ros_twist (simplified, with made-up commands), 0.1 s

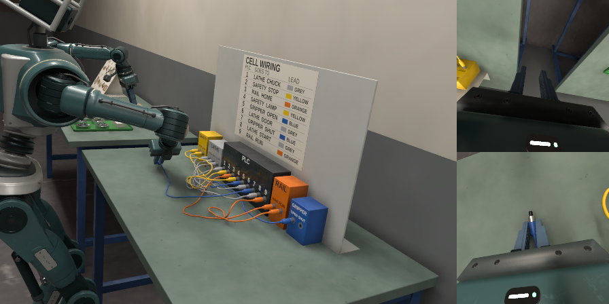R 450 53 30, 2 65 -76, 100 -2 1, 13. L 434 379 194, 32 -1 -95, 1 100 0, 28. Base. Camera -95 -1411 572, 48 83 -29, 88 -47 11

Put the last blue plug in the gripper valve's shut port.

right_twist: {linear: {x: 0.014, y: -0.049, z: 0.211}, angular: {x: 0.00, y: -0.01, z: -0.46}}
right_gripper: {position: 0.000}
left_twist: {linear: {x: 0.000, y: 0.000, z: 0.000}, angular: {x: 0.00, y: 0.00, z: 0.00}}
left_gripper: {position: 0.028}
cmd_vel: {linear: {x: 0.000, y: 0.000}, angular: {z: 0.00}}
